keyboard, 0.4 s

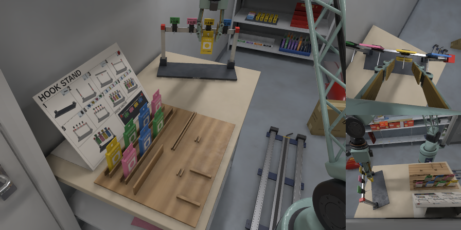R 180 470 1164, 1 97 25, 100 0 -7, 67. Base. Camera 1529, 1 64 76, 100 -1 0

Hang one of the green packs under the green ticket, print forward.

> a16 r8 s48 q1
